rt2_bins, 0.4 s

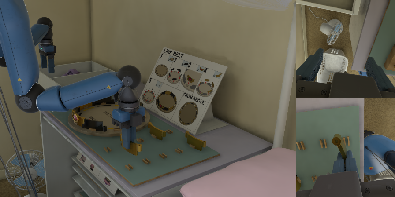R 353 -433 95, 0 0 -100, -100 -9 0, 7. L 418 466 123, 0 0 -100, 0 -100 0, 94. Base. Camera -216 -1350 648, 54 77 -34, 82 -57 2

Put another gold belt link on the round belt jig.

0 145 170 133 128 128 184 255 128 128 128 128 128 128 0 128 128 128
